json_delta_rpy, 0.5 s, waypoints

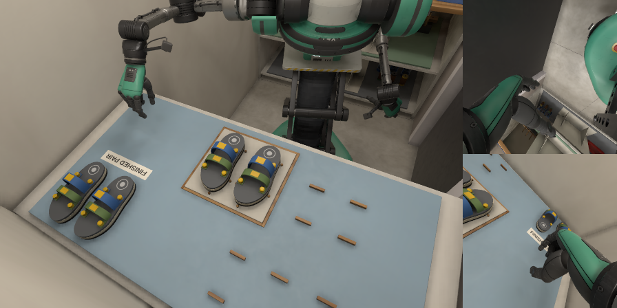R 419 -531 993, -4 1 -100, 99 -12 -4, 26, tips 15 19 124, 15 75 126, 6 44 74, -10 41 66, -21 39 59. L 11 275 652, -77 -19 -61, -25 -78 57, 96, tips 15 12 123, 21 -106 124, 4 -106 125, -13 -107 122, -28 -104 102. Base. Camera 969 -100 1596, -55 -19 -81, -18 98 -10

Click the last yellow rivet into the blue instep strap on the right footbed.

{"right": {"position": {"x": -36.5, "y": -37.3, "z": 2.6}, "rotation": {"roll": -0.6, "pitch": -1.8, "yaw": 1.3}, "grip": 0.56, "thumb": {"thumb_x": -0.1, "thumb_y": -21.0, "thumb_z": 0.1}, "index": {"index_x": 0.1, "index_y": 20.6, "index_z": 0.1}, "middle": {"middle_x": 0.0, "middle_y": -0.1, "middle_z": 0.0}, "ring": {"ring_x": 0.0, "ring_y": -0.1, "ring_z": -0.2}, "little": {"little_x": 0.2, "little_y": 0.0, "little_z": 0.0}}, "left": {"position": {"x": 0.6, "y": 0.1, "z": 0.3}}, "base": {"forward": 0.0, "left": 0.2, "turn_left": 0.0}}
